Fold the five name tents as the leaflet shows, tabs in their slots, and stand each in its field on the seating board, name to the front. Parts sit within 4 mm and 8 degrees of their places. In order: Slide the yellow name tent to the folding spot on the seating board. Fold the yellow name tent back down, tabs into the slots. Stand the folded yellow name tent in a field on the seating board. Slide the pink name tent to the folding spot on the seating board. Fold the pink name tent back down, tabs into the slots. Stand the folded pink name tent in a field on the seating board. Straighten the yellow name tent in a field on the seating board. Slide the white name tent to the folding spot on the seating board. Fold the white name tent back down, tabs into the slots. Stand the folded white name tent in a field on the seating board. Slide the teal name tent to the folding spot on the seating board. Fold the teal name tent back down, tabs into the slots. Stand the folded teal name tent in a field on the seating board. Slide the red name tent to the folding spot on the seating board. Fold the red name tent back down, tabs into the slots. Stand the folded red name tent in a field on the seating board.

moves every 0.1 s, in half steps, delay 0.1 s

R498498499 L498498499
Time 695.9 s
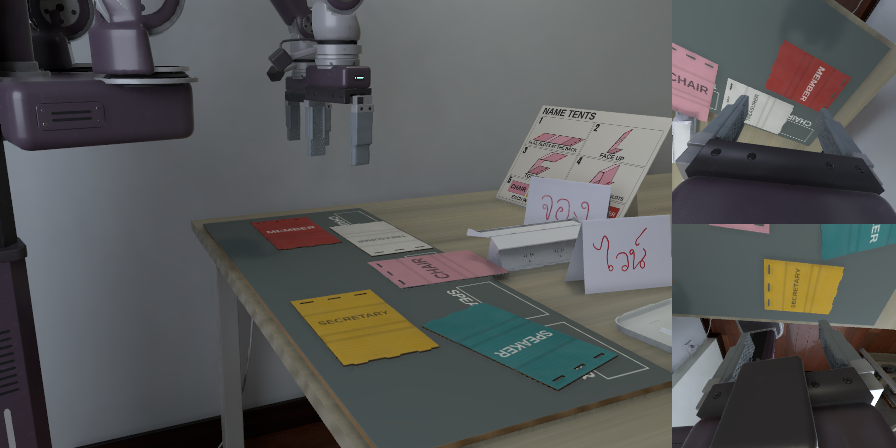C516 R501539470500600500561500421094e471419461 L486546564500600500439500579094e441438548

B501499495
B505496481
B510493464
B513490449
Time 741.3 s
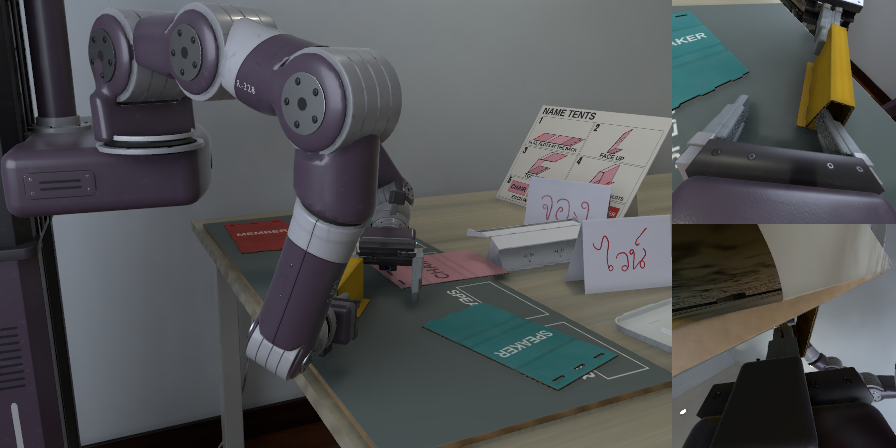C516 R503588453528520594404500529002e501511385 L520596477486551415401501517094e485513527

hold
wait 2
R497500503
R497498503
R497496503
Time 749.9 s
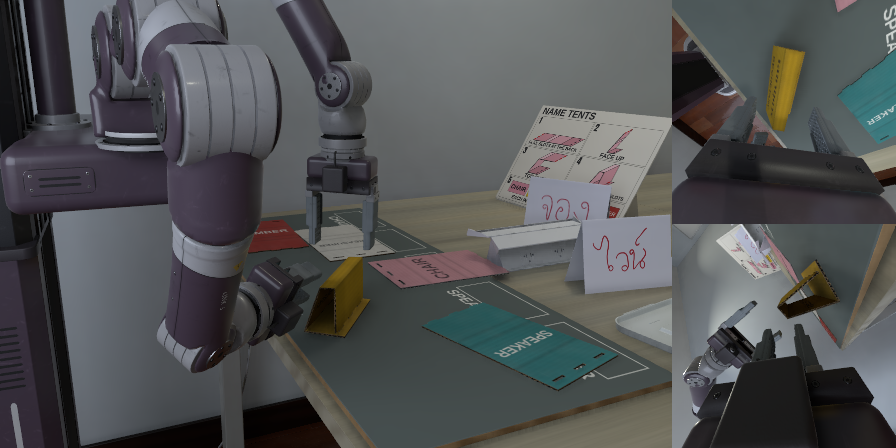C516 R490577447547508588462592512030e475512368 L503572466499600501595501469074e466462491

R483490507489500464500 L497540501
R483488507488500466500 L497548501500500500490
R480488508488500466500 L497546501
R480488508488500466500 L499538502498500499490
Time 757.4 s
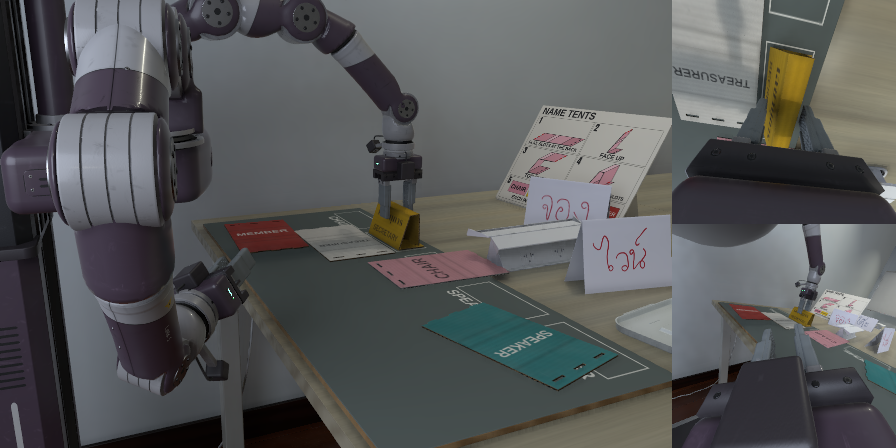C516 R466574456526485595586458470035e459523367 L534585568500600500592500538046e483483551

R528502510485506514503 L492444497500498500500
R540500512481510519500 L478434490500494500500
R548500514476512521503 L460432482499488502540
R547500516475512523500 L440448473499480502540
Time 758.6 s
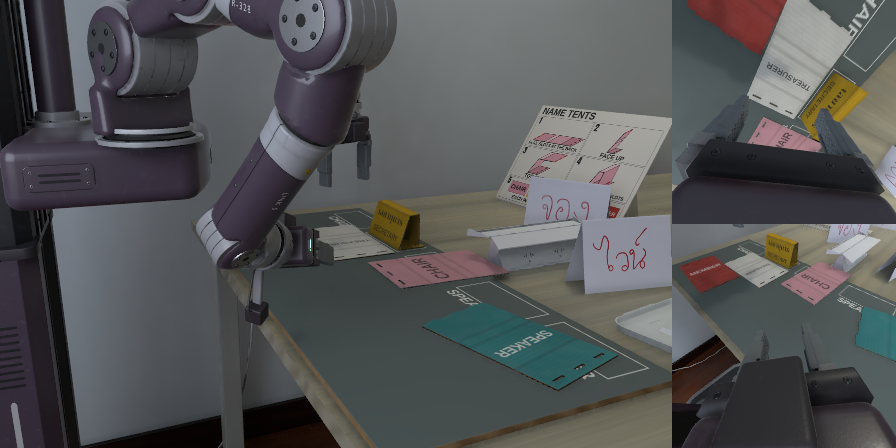C516 R493575464536543583593485468049e502493394 L505565554501600500575499566094e465451543

R546500514473512522505
R546500514475510523500
R543500515476512521503
R545502524478516520500
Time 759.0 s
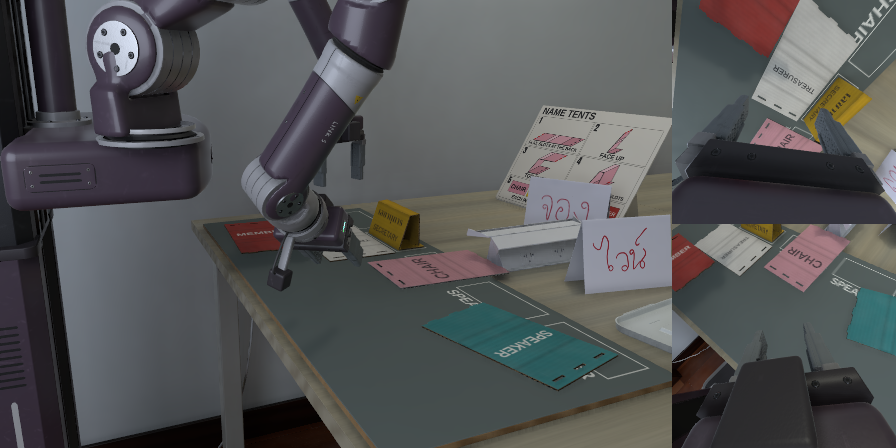C516 R505576468531566568592495462057e512472424 L503564553500600500573500568094e464450542

R546504537481522517503
R541508552488528511500
R531510564494532504500
R529512569497536501500
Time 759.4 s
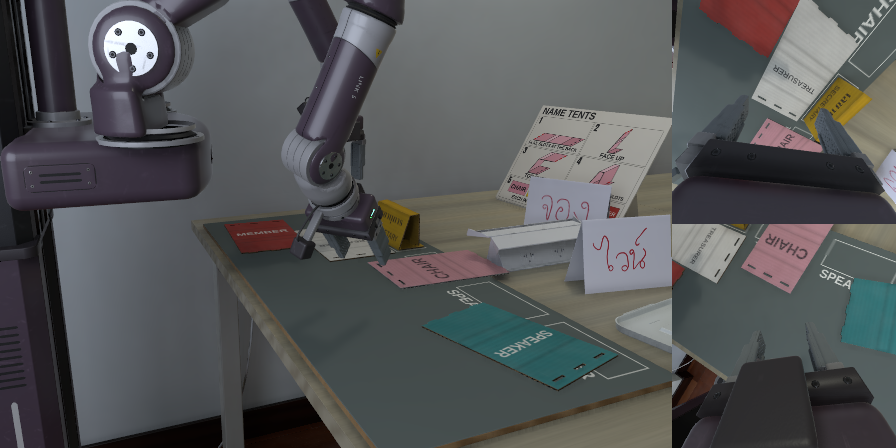C516 R513577475533576556586500449060e511466444 L503564553500600500573500568094e464450542

R528512571501536498505
R528512571501536498500
R527512569499536497503
R525514568498536499500
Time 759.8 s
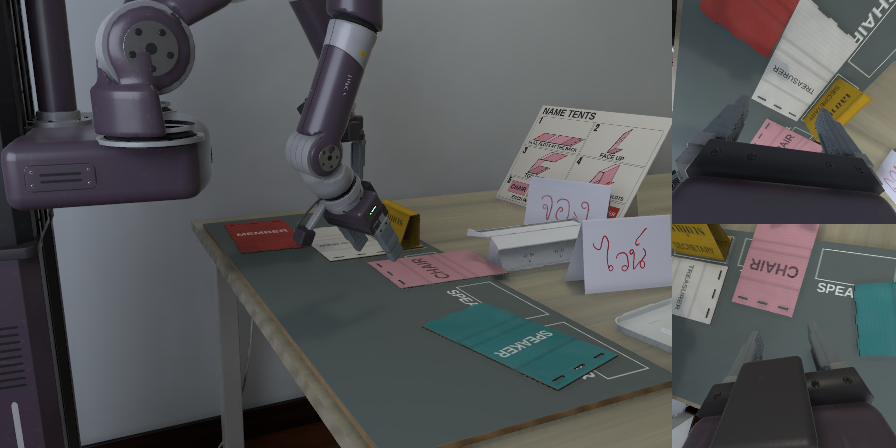C516 R520580490546577545570501428065e505468470 L502564553500600500573500568094e464450542

R525514570501536498500
R526516570501536498500
R526520566498534499505
R517532548500526500500
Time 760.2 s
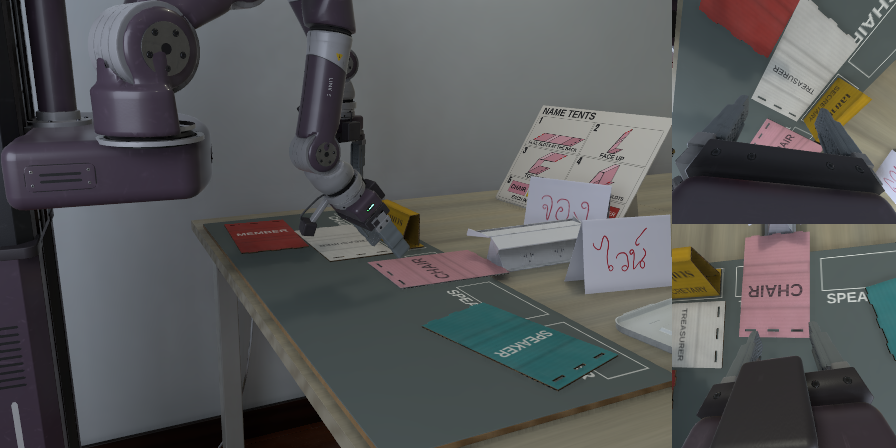C516 R526584505556576531548500412068e494470488 L502564553500600500573500568094e464450542

R509542529500516500503
R504542512
R499534502500502500500
R497520497
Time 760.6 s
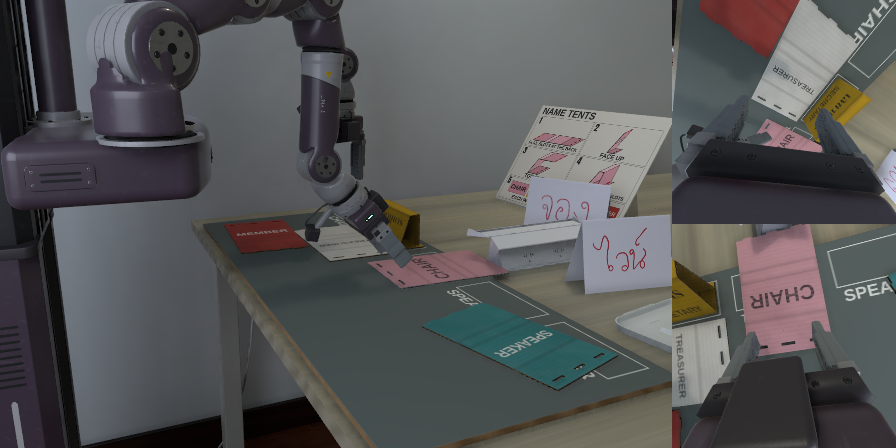C516 R529592513560577523535500406076e490478496 L502564553500600500573500568094e464450542

hold
hold
hold
hold
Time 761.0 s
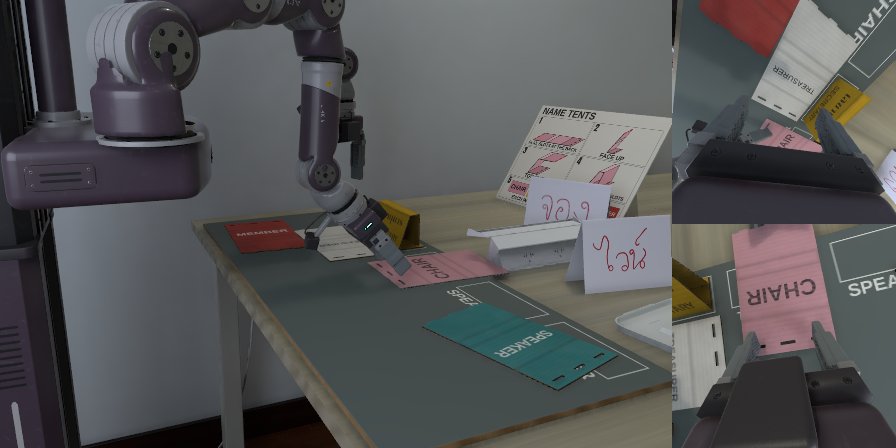C516 R528594513560577523535500406076e490481497 L502564553500600500573500568094e464450542

hold
R501498496 L499498496
hold
R499498496
hold
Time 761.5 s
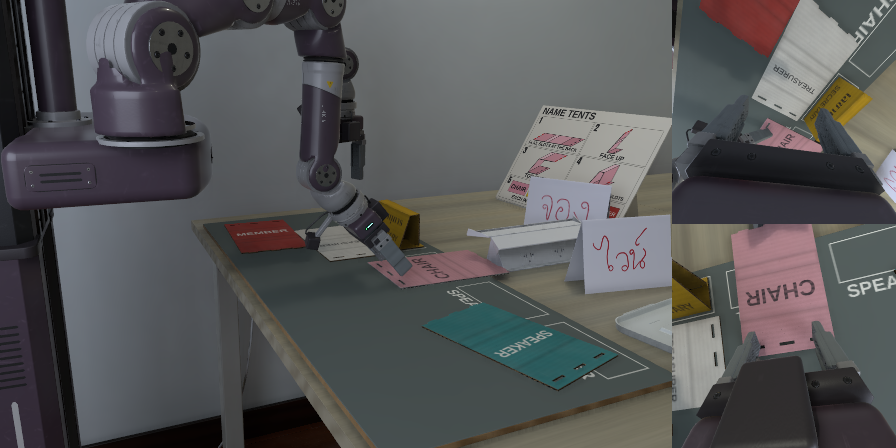C516 R529594513560577523535500406076e491481496 L503564553500600500573500568094e464450542

hold
R500502500
R500504500
R501506498
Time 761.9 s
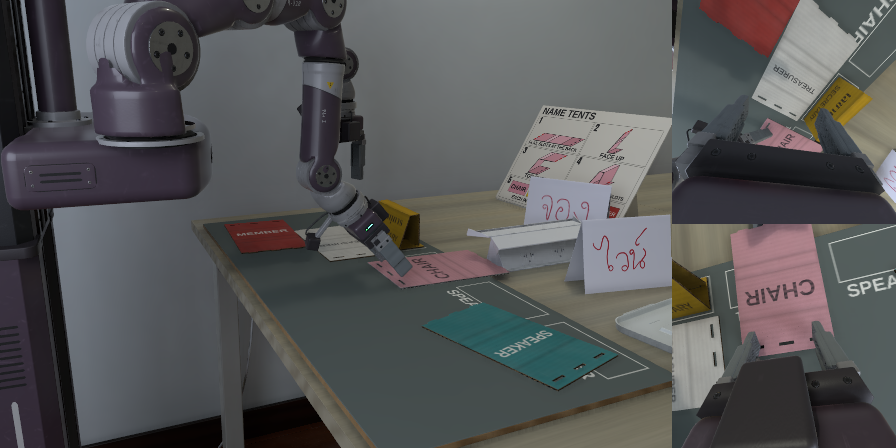C516 R529595513560577523535500406076e491481496 L503564553500600500573500568094e464450542

R501508498
R501508498
R500506500
R498506499
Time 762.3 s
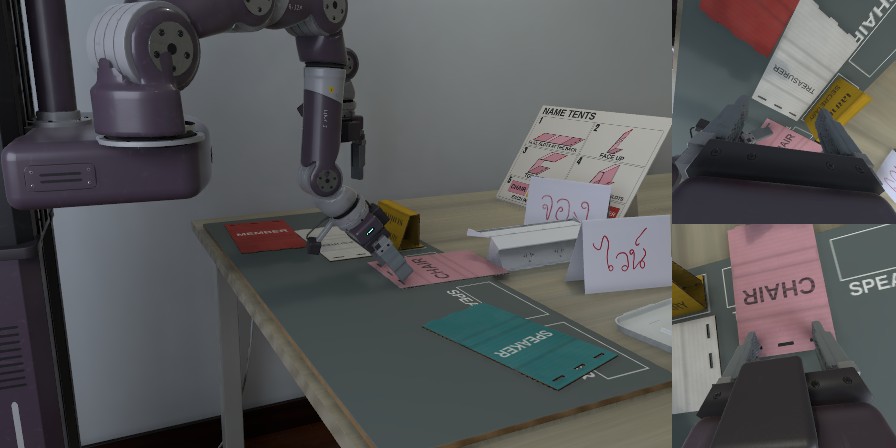C516 R529597513560577523535500406076e491483496 L503564553500600500573500568094e464450542

R499504497
R499504497
L500500500
hold
hold
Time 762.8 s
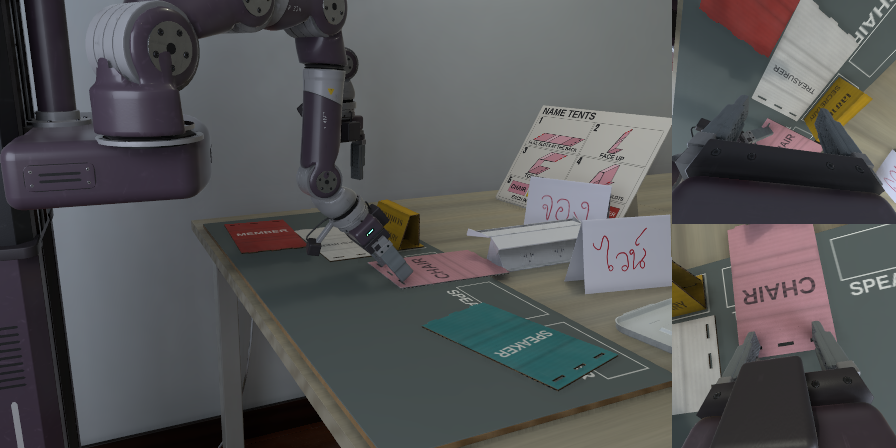C516 R529597513560576523535500406076e491484497 L502564553500600500573500568094e464450542

R492504493
R485504488
R478502484500498500500
R471502479500496500500
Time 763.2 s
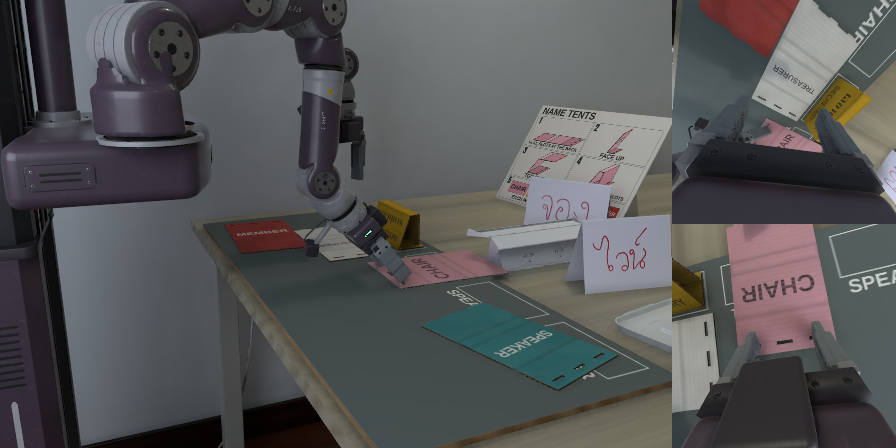C516 R528597512560576523535500406076e491484497 L503565553500600500573500568094e464450542

R463502472499496502500
R460500469499496502500
R458500469499494502500
R458500469500494500500
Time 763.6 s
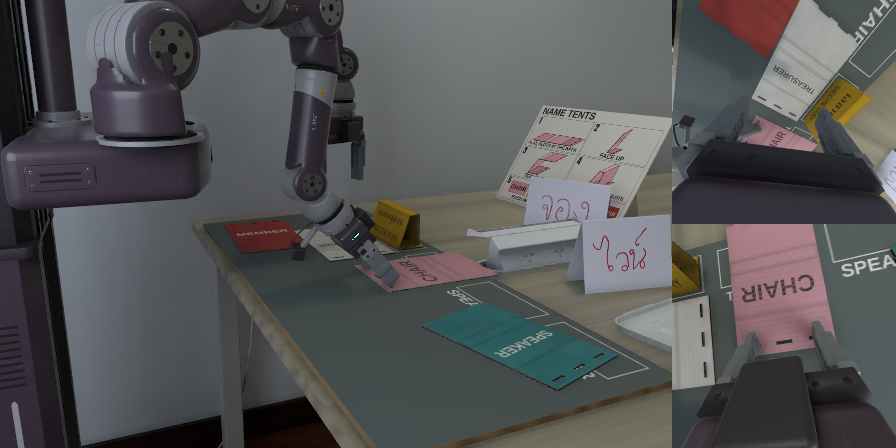C516 R520597506559577525538500408076e489484497 L503565553500600500573500568094e464450542

R458502469500492500500
R459502467500488500500
R464502462497484501500
R470502458497480501500e532520479 Le500502500
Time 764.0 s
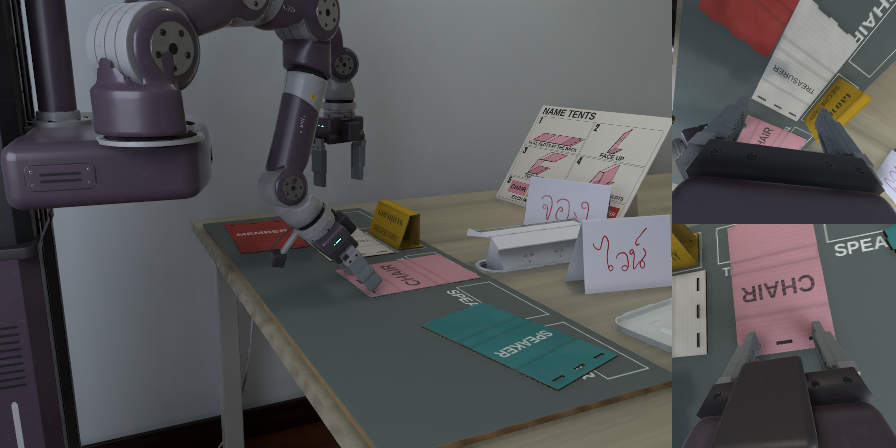C516 R513597501558576529544501410076e489486497 L503565553500600500573500568094e464450542

R473504455499476502500
R474504453499476502500
R473502455498476499500
R473504455497474501500
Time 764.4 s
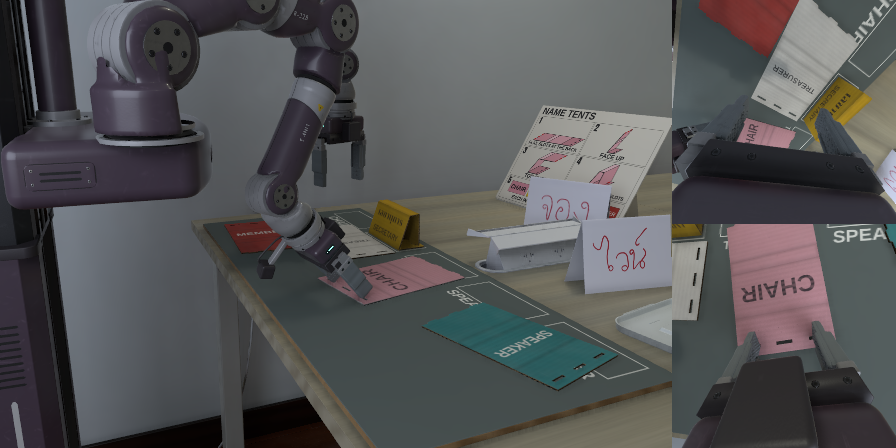C516 R507597493553576538557501418076e497490490 L503565553500600500573500568094e464450542

R477504456497474501500
R483504458497474501500
R486502472499484502500
R492502487500494500500
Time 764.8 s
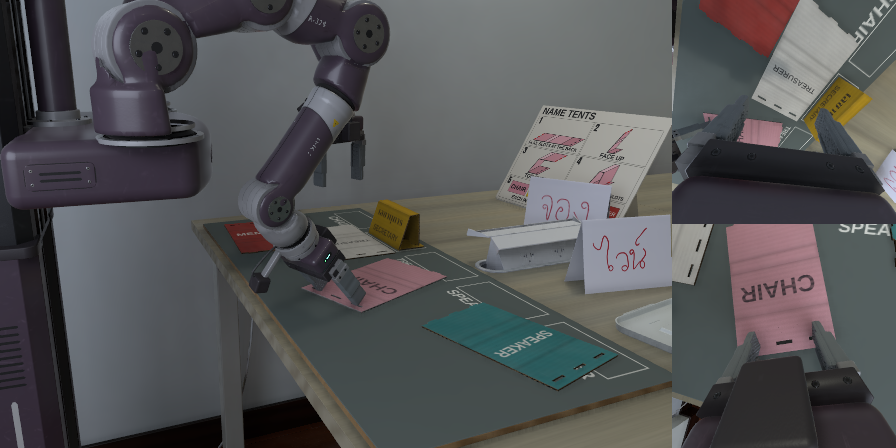C516 R503597483544577547572500431076e509495472 L503565553500600500573500568094e464450542

hold
hold
R497502484499488502500
R495502471499474502500
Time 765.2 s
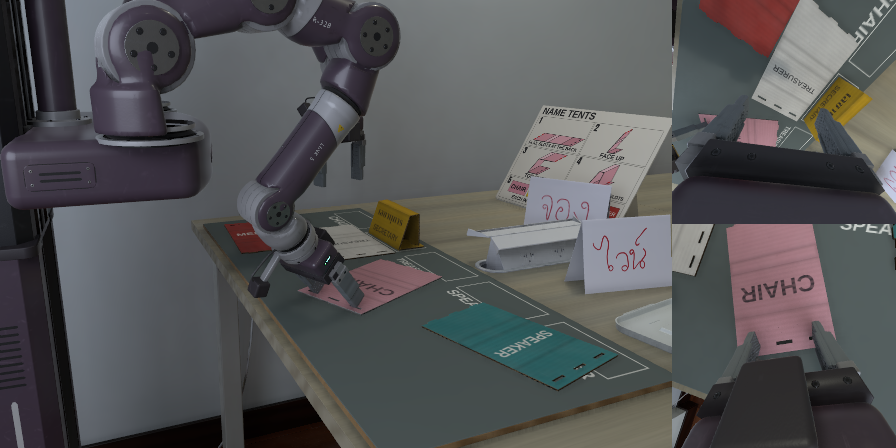C516 R502597483544576547573500432076e509495471 L503565553500600500573500568094e464450542

R498502468499468502500
R502502471500468500500
R503502472500468500500
R502504469498468499500
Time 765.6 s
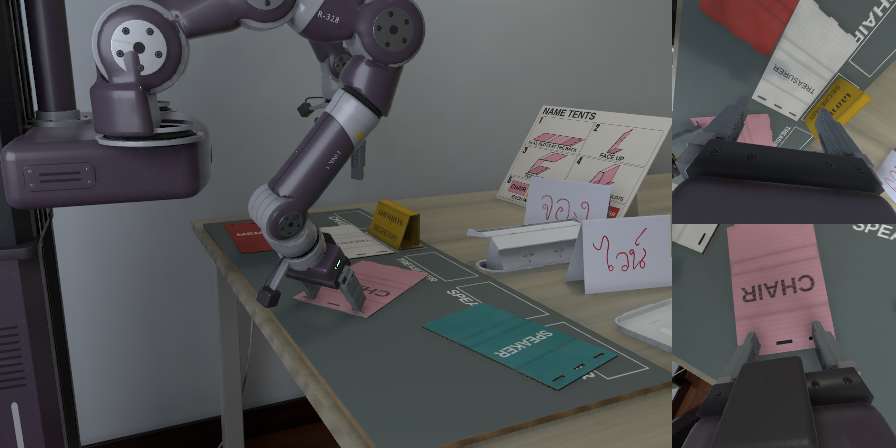C516 R502597477533576556586500448076e516494450 L503565553500600500573500568094e464450542

R502504469498468499500
R502504469498468499500
R502504469498468499500
R503504467498468499500
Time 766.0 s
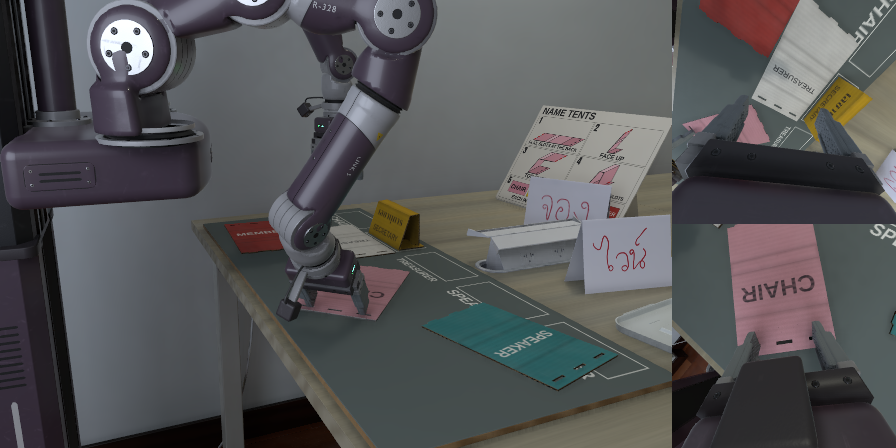C516 R502597471518576563596501472076e518489430 L503565553500600500573500568094e464450542

R502504469498468499500
R503504472498468499500
R503502478496468499500
R503502484497468497500
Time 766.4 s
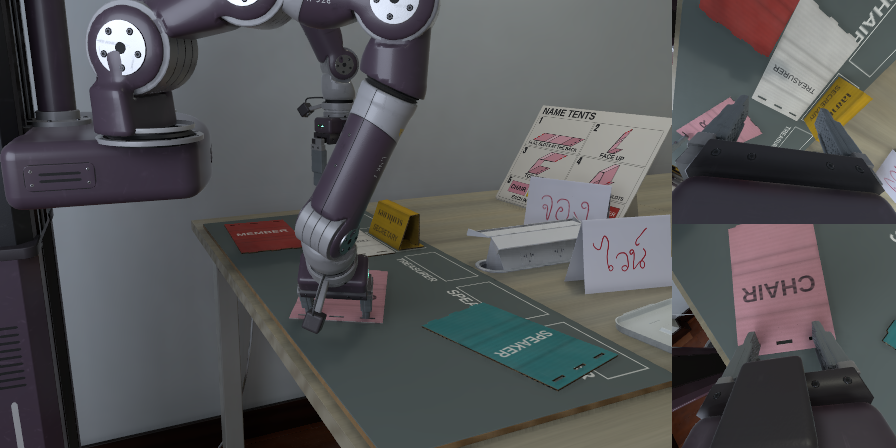C516 R502597465504576565600501492076e517487424 L503565553500600500573500568094e464450542

R504502489499468497500
R506502489499468497500
R507502492498468499500
R508502494498468499500
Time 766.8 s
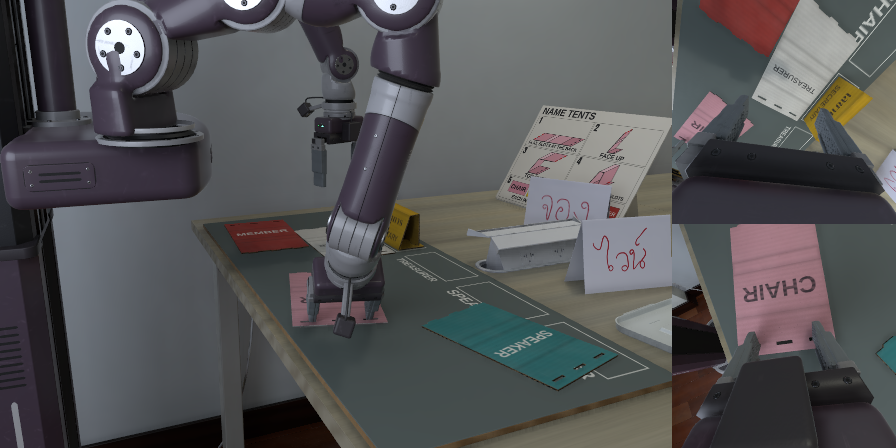C516 R503597463490576564599500515076e518485423 L503564553500600500573500568094e464450542

R508502494498468499500
R505502493498468499500
R502502494498468499500
R503502497498468499500
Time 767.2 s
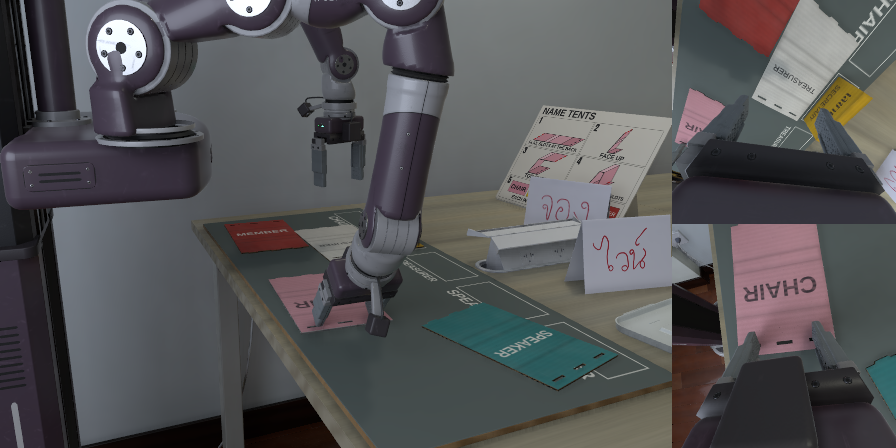C516 R504597461474576559592500540076e519484427 L503565553500600500573500568094e464450542

R503502497498468499500
R501502498500468500500
R499504502500468500500
R497504508498468499500
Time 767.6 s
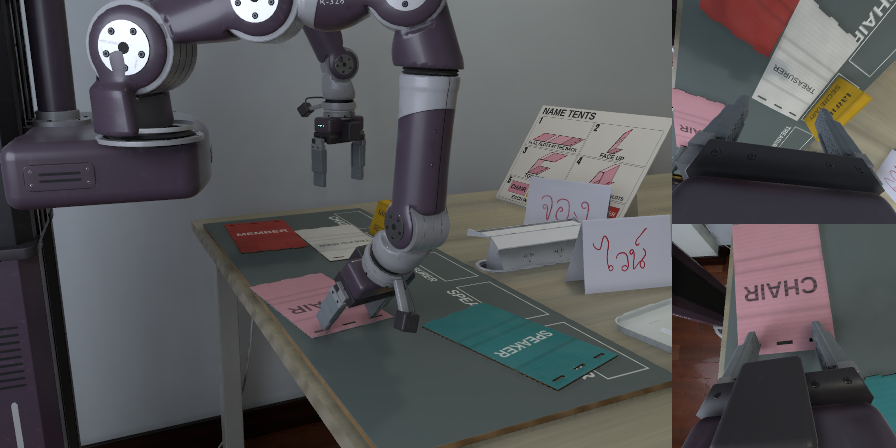C516 R505597460463576553582500558076e520484430 L503564553500600500573500568094e464450542

R494504513498468499500
R490502516497468501500
R490502516499468502500
R490502516499468502500
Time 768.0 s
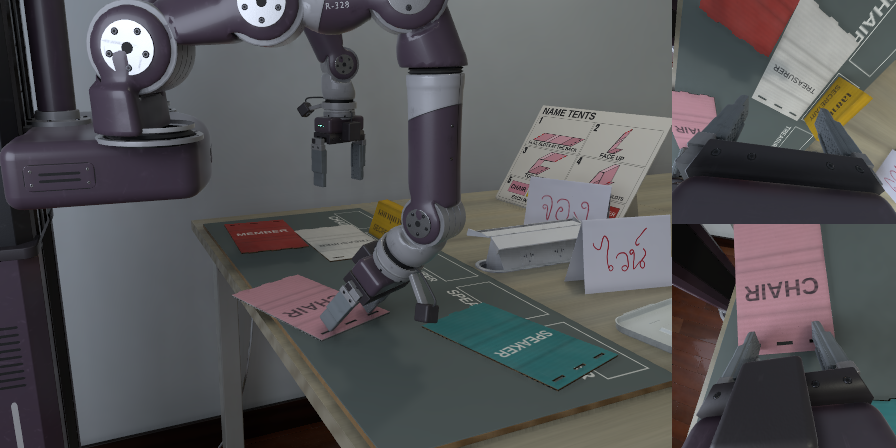C516 R505597462452577543566499575076e521484437 L503564553500600500573500568094e464450542

R490502516499468502500
R490502516497470501500
R494504513500472500500
R494504511500476500500
